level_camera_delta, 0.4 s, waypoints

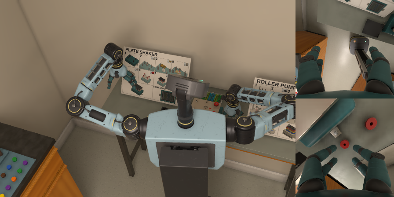R 266 1594 1204, 0 100 0, 86 0 51, 38, tips 18 -27 131, 19 27 131, -19 27 131, -19 -27 131. L -293 1293 1254, 0 100 0, 99 0 -12, 112, tips 19 66 131, 19 -66 131, -19 -66 131, -19 66 131. Base. Camera 1638, -9 75 66, 99 12 0

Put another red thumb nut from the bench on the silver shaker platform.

R500507500500500500499i500500500m500500500r500500500 L500500500 B500500500
